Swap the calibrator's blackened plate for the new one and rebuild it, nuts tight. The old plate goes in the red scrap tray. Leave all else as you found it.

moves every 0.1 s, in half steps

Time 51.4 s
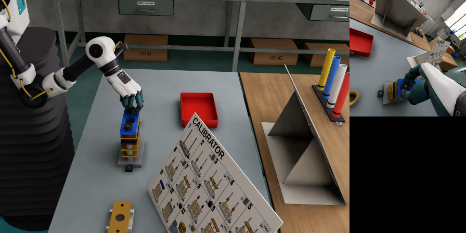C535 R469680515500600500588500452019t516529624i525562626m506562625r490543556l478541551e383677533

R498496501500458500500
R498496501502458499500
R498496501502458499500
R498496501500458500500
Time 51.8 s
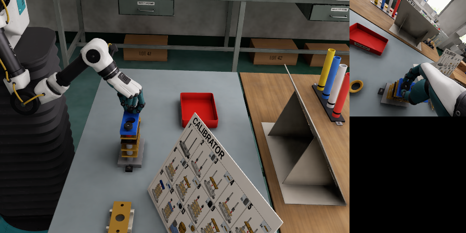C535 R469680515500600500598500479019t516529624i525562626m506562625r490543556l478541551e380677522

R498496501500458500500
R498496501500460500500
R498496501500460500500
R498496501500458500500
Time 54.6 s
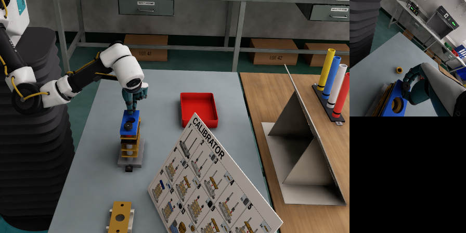C535 R469680515500600501503499600019t515529624i525562625m506563625r490543556l478541551e397657493

Rt502521493i497486495
Rt503524492i497485495m499490496
Rt502519494i497488496m499492497
R498494501500508500500t501506499i499496499m500497499
R498494501500518500500t500499500i500501500m501501500
R498494501500534500500t500497500i501503500m501503500
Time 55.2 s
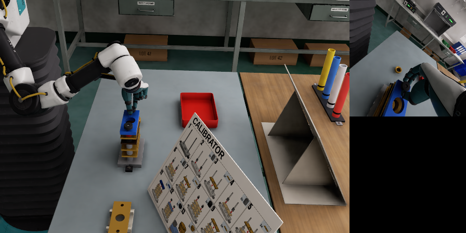C535 R469679515500600501510499599022t515527624i525564626m507565626r490543556l478541551e396657492

R498496501498548501500t500495500i500505500m500505500
R497498504500562500500t500489500i500511500m500511500r500500503l500500503
R497498504500568500500t500492500i499511500m500509500r500499504l500499503
R497498504499572498500i499506500m500505500r500498507l501498506
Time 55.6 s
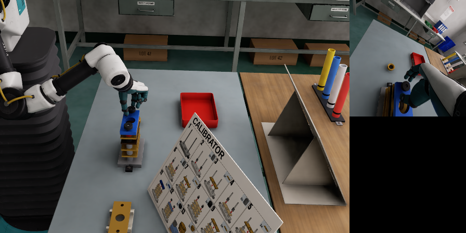C535 R469679515499600500550500587042t515518624i525575626m507575626r490542559l478541554e387659486

R497498504499574498500t500499500r500499504l500499504
R497498504500574500500r500501503l500500503
R497498504500574500500r500500502l500500502
R499496503500572500500r500500502
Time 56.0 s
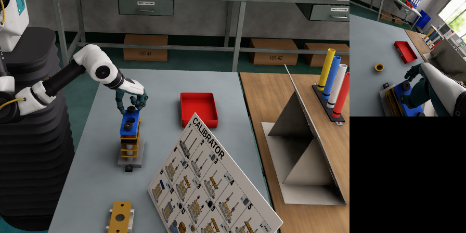C535 R469679515500600501585500552042t515518624i524575626m507575626r490541564l478540558e378663488

R499496503500572500500
R499498503500574500500t500501500r500499501l500500501
R499498503498574501500r500499501
R499498503498574501500
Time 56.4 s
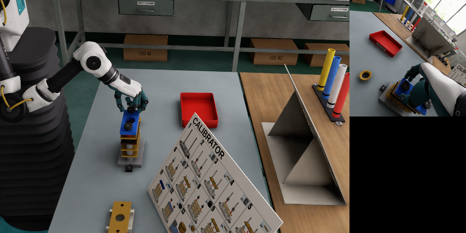C535 R469679515501600501600499505042t515518624i524575626m507575626r490540565l478540559e377673505

R501498502498572501500r500500501l501499501
R499500503498574501500
R499498503498574501500
R499498503499574503500
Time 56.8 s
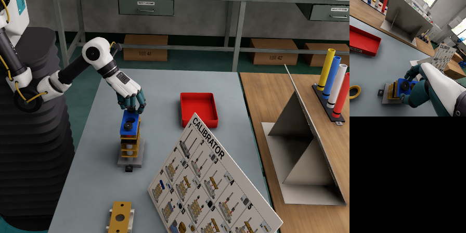C535 R469679515501600501590499456042t515519624i524575626m507575626r490540566l479539560e381677527

R500498504497572504500
R500500504497572504500
R500498504498574501500
R501498502498574501500
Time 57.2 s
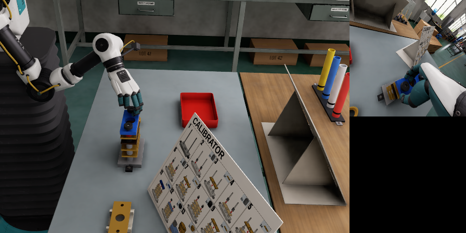C535 R469679515501600500559500419042t515519624i524575626m507575626r490540566l479539560e386675541

R499498503498572501500
R499498503501566502500
R499498503500556500500
R498496501500542500500
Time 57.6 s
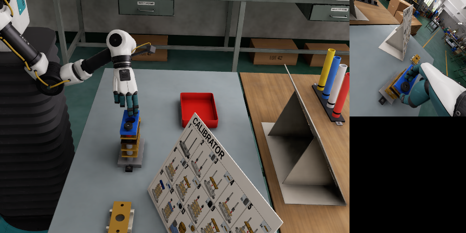C535 R469680515501600500520500402042t515519624i524575626m507575626r490540566l479539560e394671546

R498496501500528500500
R498496501
R498496501500504500500
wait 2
R499498503t500505500i500495500m500494500
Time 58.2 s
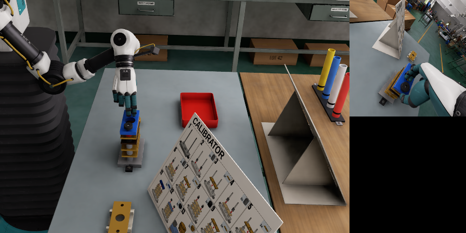C535 R469679515501600500511500401042t515519624i524575626m507575626r490540566l479539560e396670546

hold
Ri500494500m500494500
Rt500504500i500494500m500494500
Rt500504500i500494500m500494500
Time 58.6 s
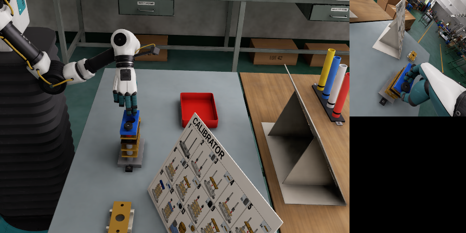C535 R469680515500600500511500401029t515524624i524568626m507568626r490540566l479539560e396670546

Rt500504500i500494500m500494500
Rt500499500i500494500m500494500
Rt500499500i500494500m500499500
Rt500502500i500499500m500498499
